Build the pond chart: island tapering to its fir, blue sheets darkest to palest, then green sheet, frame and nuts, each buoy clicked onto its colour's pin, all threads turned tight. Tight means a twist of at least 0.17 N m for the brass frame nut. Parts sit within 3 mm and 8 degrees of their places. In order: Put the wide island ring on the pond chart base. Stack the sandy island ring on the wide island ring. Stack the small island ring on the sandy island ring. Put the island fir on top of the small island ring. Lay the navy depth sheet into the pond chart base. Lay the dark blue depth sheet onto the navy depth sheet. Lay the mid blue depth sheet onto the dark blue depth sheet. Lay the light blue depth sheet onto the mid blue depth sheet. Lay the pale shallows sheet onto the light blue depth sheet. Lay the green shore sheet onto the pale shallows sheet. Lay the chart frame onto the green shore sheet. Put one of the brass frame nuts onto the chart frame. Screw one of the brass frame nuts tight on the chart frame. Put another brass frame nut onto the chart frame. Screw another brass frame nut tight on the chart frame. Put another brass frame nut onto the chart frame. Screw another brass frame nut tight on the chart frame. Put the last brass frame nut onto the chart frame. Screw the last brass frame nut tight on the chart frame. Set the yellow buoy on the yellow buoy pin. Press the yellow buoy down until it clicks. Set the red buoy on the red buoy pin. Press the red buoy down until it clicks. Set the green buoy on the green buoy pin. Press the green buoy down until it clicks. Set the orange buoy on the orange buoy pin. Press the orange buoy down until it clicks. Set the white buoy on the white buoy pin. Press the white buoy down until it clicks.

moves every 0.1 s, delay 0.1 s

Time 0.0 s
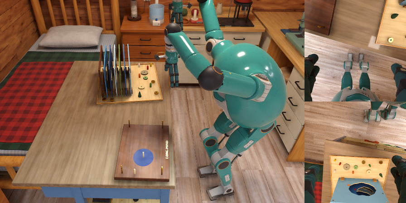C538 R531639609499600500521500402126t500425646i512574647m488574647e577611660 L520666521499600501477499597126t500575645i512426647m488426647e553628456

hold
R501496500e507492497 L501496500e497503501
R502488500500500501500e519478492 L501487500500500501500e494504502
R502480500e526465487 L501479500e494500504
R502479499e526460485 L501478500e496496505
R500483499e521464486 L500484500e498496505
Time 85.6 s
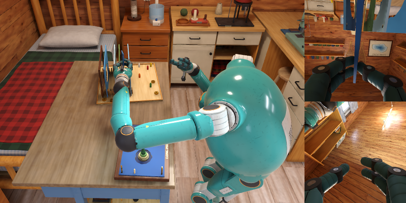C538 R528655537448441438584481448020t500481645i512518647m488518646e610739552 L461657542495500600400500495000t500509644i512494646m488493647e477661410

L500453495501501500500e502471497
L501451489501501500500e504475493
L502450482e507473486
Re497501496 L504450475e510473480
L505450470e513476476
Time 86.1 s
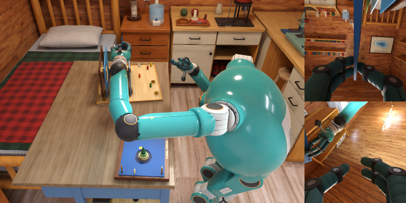C538 R528655537448441438583481448020t500481645i512518647m488518646e610739552 L462630535497500600400500497000t500509644i512494646m488493646e479644406

L505451468e514480478
L504452469e513484480
L504451469
L505451469
L507452467500501500500
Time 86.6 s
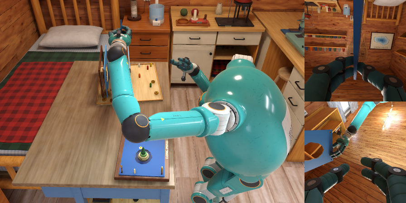C538 R528655537448441438583481448020t500481645i512518647m488518646e609740550 L464604518497500600400500497000t500509644i512494646m488493646e486633395

L512456466500503500500
L522468464501508500500
L533481462501513500500
L540492462501516500500
L543497465501517500500t500479489m500520489
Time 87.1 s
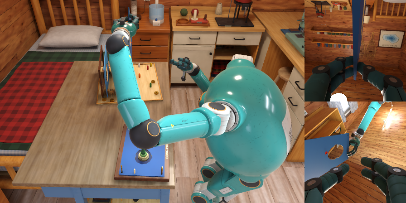C538 R528655537448441438583481448020t500481645i512518647m488518646e609740551 L477586498511500599401500511000t500509644i512494646m488493646e493629385

L541500469500517500500
L537500472500516500500e514501484
L527500479501512500500
L518500486501508500500
L508501494500504500500
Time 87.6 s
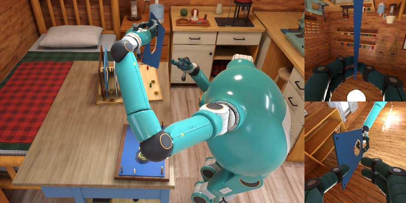C538 R528655537448441438584481448020t500481645i512518647m488518646e609739550 L496586483536500593407500536000t500509644i512494646m488493646e501631375

L502501499
hold
hold
R491497496
R481494492500500501500
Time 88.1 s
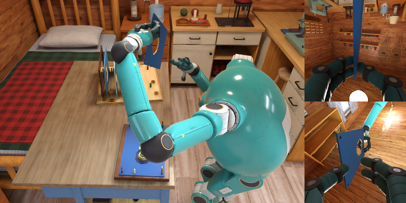C538 R528655537448441438583481448020t500481645i512518647m488518646e609739550 L498586482538500593407500538000t500509644i512494646m488493646e502631375

R473492490
R470491488500501501500
R474490488 Li500517492m500521488
R481490489
R487489489
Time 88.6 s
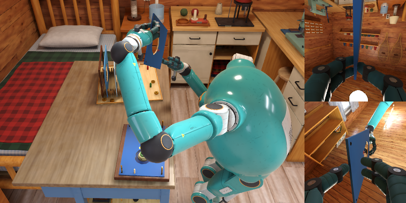C538 R514650531449440439584483448020t500481645i512518647m488518646e596738552 L498586482538500593407500538000t500509644i512494646m488493646e502631375

R490490490
R495494494
hold
hold
Rt500504500i500495500m500496500
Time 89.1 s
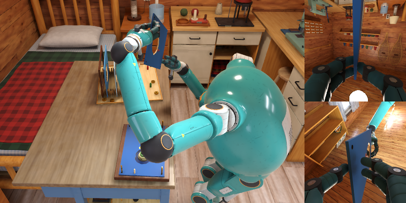C538 R511647527449440439583482448020t500481645i512518647m488518646e591736553 L498586482538500593407500538000t500509644i512494646m488493646e502631375

R500500500t500505500m500495500
Rt500505500i500494500
Rt500505500i500494500m500495500
Rt500505500i500494500m500495500
Rt500505500i500494500m500495500
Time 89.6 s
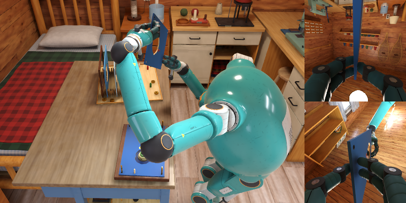C538 R511647527449440439583482448007t500487645i512511647m488513647e591736553 L498586482538500593407500538000t500509644i512494646m488493646e502631375

Rt500501500i500499500m500495500
Rm500495500
Rt500503499i500497499m500499500
Rt500512495i500490496m500494497
Rt500521489i500483492m500487493
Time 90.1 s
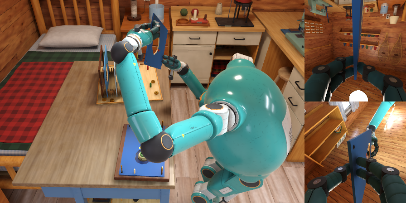C538 R511647528449440439583482448004t500488646i512509647m488509647e591736553 L498586482538500593407500538000t500509644i512494646m488493646e502631375

Rt500526485i500479489m500481490
Ri500480490
Rm500483491 L500499500
R499500500
hold
Lt500479489m500522487
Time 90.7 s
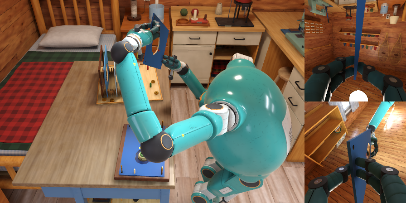C538 R511647527449440439584483448000t500490645i512507646m488507646e590736553 L498586483538500593407500538000t500510644i512494646m488493646e502631375

hold
hold
R502506495499498495500 L495509493500497495500
R504512490499496489500 L490520484499493490500
R507517484499494484500e519501513 L486532474499490485500
R508520480500493480500e520499517 L482540469499489481500e564482469
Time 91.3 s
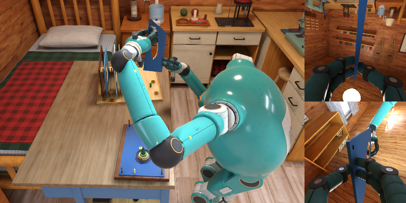C538 R512650524446445437583473452000t500490645i512507646m488507646e593737555 L494592478531498595406510531000t500510645i512494646m488494646e508631369

R507521479500492477500 L480546466499488478500e560483478
R504520480500492477500 L482546466499489477500
R502520480501492477500 L482549465499489477500
R502520480501492476500 L483551465498489477500i500515493
R500521480501493476500 L485554465498490477500
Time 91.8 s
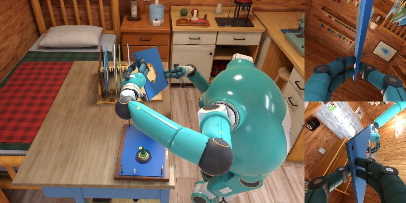C538 R514662513438470428572441463000t500490645i512507646m488507646e600734565 L483618459507491599413548511000t500510645i512495646m488494646e538623358

R498522480501493476500 L487555465498491477500
R496522481501493477500 L489556466498491477500
R495523482501494478500 L491556468497491478500
R494524482501495479500 L493557468497492479500e499498502
R493524482501495480500 L494556469497493479500e493501501
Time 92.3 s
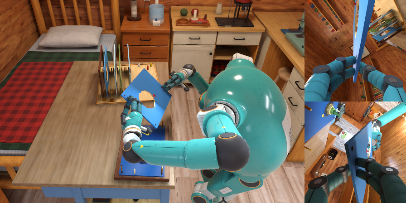C538 R513675502441497419545416471000t500490645i512507646m488507646e594732569 L477648441486496599441580495000t500511645i512494646m488494645e547618359

R491525482502495480500 L495556471498494479500
R490525483502495481500i500482492 L497556472498495480500
R489527483502496481500 L498557473497495480500t500477487m500519489
R488527482502496481500 L499555474497495480500
R487526482502496482500 L500553474498496481500
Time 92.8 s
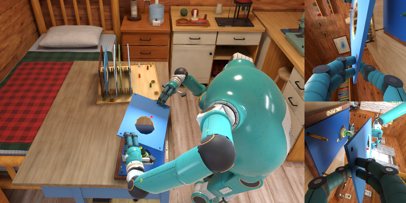C538 R508690492453519414514405471000t500490645i512506646m488507646e585730568 L474680425475506597476596488000t500511645i512495646m488495645e539620359

R487525483502497483500 L501550476498496482500
R489521487502498487500 L501539482497498485500
R493514491502500491500 L501526489497500490500
R497506496 L501512495498500495500
hold
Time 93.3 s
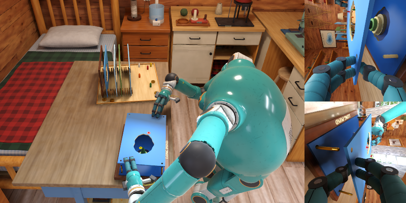C538 R503701485463531413492405469000t500490645i512506646m488507645e576728564 L475701414474516595502599484000t500511645i512494646m488495644e528627360

R500500500 Lm500517491
L500499501500501500500
hold
hold
L500500500
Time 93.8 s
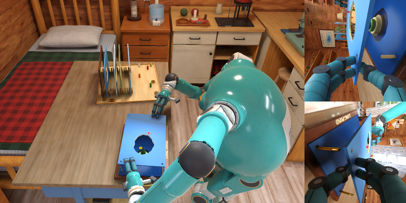C538 R503701485463531413492405469000t500490645i512506646m488507645e576728564 L475701414474517595503599483000t500511645i512494646m488495644e527627360

R499503499500500499500 L500502500499500499500
R498505499 L500503499
R498505499500500499500 L500503499499500498500
R498505499499500499500 L499504499
R499506499 L499504499499500499500
R499506499500501499500 L500504500499500499500
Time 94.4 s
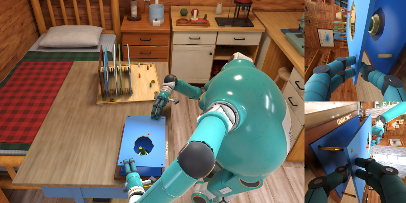C538 R502703485464531412491405471000t500490645i512507646m488507645e577729563 L474703414474518595505598482000t500511645i512494646m488495644e527627360

R499506500 L500505500t500476486i500516492m500516492
R499505500 L500505500
R499506500 L500505500
R500506500i500483493m500484492 L501506500
R500506500 L501506500
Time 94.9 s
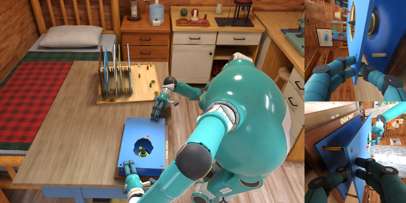C538 R502706485464531412489405471000t500490645i512507646m488507645e578730563 L474705414474519595505598482000t500511645i512494646m488495644e525629360

R499505500 L500506500
R500505500 L500506500
R500506499 L500506500
R500506500 L500506500
R500506500 L500506501
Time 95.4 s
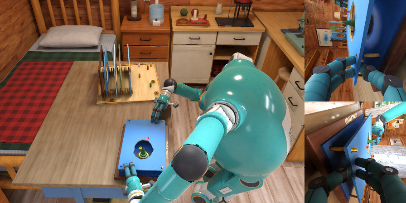C538 R502709485464531412490405471000t500490645i512507646m488507645e580730563 L474709413474519595505598482000t500511645i512494646m488495644e523631360

R500505500 L500504501
L500502500
Lm500516493
hold
hold
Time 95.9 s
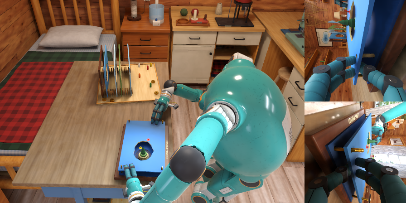C538 R502711485464531412489405471000t500490645i512507646m488507645e581731562 L474710414474519595505598482000t500511645i512494646m488495645e522632360

R499500500500500500500 L500498500t500486493i500510495m500509496
L500497500t500499500i500501500m500501500
Lt500501500i500499500m500499500
L500499500t500502500i500497500m500497500
L500500495t500502499i500496500m500496500
L499500489
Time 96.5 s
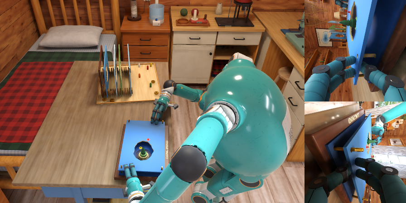C538 R502711485464530412490405472000t500490645i512506646m488507645e581731562 L474710413474519595505598481004t500514646i512493646m488493645e523632360

L499500486499500499500t500501499
Rt500520489i500488495m500488494 L499499487
R500498500t500507497i500496498m500496498 L499495489
R500497500t500499500i500501500m500501500 L500489490t500498500i500496500m500499500
Rt500498500i500502500m500502500 L499477492500501501500m500498501e515488498
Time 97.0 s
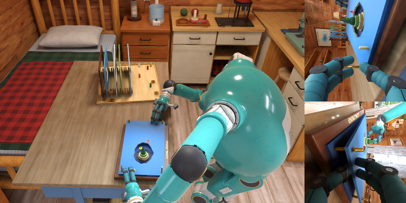C538 R502711485464530412490405471000t500490645i512507646m488507646e581731562 L474709407474520595506598481009t500516645i512490647m488490645e523631360

Rt500497500i500503500m500503500 L498467500500502503500t500500501i500496500m500496501e520485498
R501500505t500497500i500504500m500504500 L495467521501506507500t500501500m500496501e515488499
R501500511t500498499i500503500m500503500 L492473542501510511500t500501500m500497501
R500500513t500499499 L490477553501512513500
R500500513 L490479556501512514500
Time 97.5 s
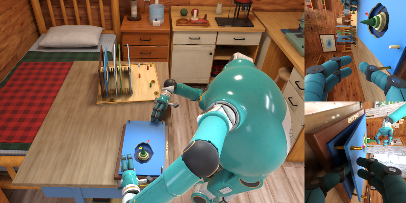C538 R502710487464531412490405471010t500484646i512511646m488511646e582730564 L472694415481518597495598481013t500516645i512485647m488486646e529626360

R501497511 L490479557500512514500
R501491511t500501500i500502500 L490479557500512514500
R501479512500500501500m500501500 L489479557501511514500
R502470513500501503500t500497500i500506500m500506500 L488482556500509515500
R507466518500503510500 L488485558499508516500
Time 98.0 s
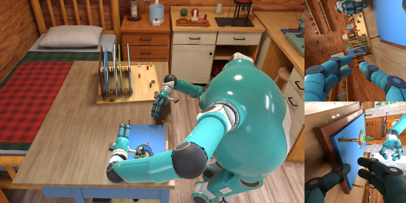C538 R502706493464531412490405471011t500484645i512513646m488512646e581728568 L467683446499514599466593486014t500516645i512485647m488486646e521631361

R512468524500505517500m500504501 L487487558499506516500
R514471528500506521500m500502501 L486490558498503517500
R515474529499506524500 L485493558498501519500
R515475529499507525500 L484497559498499520500
R515475528499507525500 L482500559497497520500e468514527
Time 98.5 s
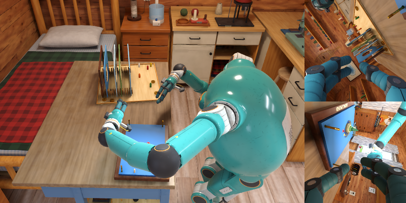C538 R508689506449517416517406471020t500481645i512518646m488518647e590729574 L459676477504518598437577489014t500516645i512485647m488486646e505640369

R514475526500507524500 L481504557497494521500e468512532
R514476525500507524500 L480507558497492522500e470516534
R514478523499507525500 L480511557497490523500e471521537
R514478521499507525500 L480512556497489523500
R513479519499507524500e515511477 L480514555497488523500
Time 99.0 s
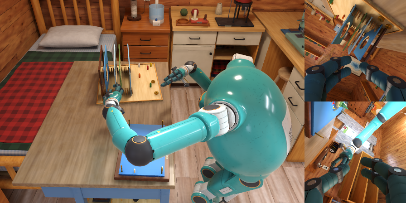C538 R516675521436489424554423466020t500481645i512518646m488518647e606733570 L449678510486521597414545478014t500516645i512485647m488486646e487649387

R512480518500507524500e509512474 L479515554497488523500
R512481516500507525500 L480515550497489521500
R512482515500507525500 L483511544498491518500
R512482514500507524500 L488510532498493513500
R512482513500507524500 L492508520499495509500
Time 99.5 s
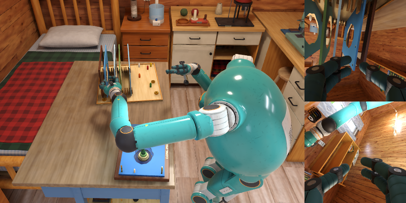C538 R523663531438460433577453457020t500481645i512518646m488518647e611738557 L438684538461515591409508460014t500516645i512485647m488486646e477664413

R510484512499506521500 L496505509
R508487510499505517500
R505492506500503510500
hold
R500500500500500501500
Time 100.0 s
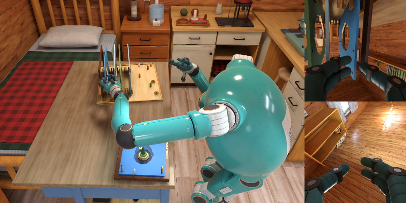C538 R528655537448440439584480449020t500481645i512518646m488518647e607740546 L435685543456512589410500456014t500516645i512485647m488486646e476668419

hold
hold
L495501506505500503500
L491502512509499505500
L492504513508499504500
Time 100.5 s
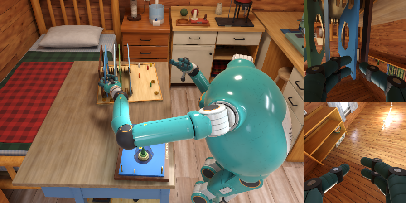C538 R528655537449440439584481449020t500481645i512518646m488518647e606740546 L435685544456509589410500456014t500516645i512485647m488486646e477671420

L495501512
L498500512502500501500
R500500500 L499500512
hold
L500500502
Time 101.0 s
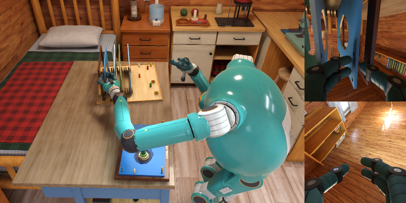C538 R528655537449440439584481449020t500481645i512518646m488518647e606740546 L432686551455500589411500455014t500516645i512485647m488486646e479682427

hold
Lt500495500i500505500m500505500
L500500501
Lt500495500i500505500m500505500
Lt500495500i500505500m500505500
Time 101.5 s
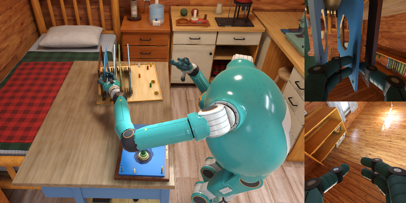C538 R528655537449440439584481449020t500481645i512518646m488518647e606740546 L432686552455500589411500455007t500513645i512488647m488489647e479682428

Lt500501500i500506500m500502500
Lt500491496i500507497m500506497
Lt500482490i500513493m500513493
L499500500t500474485i500517490m500517491
Lt500476486i500517491
hold
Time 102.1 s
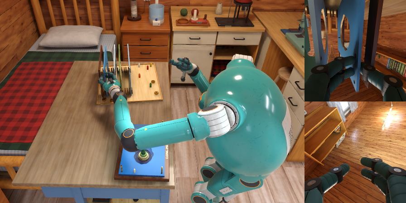C538 R528655537449440439584481449020t500481645i512518646m488518647e606740546 L432686552456500590410500456000t500510645i512492646m488493645e479682428

L500500500
hold
hold
hold
L499493495500507500500
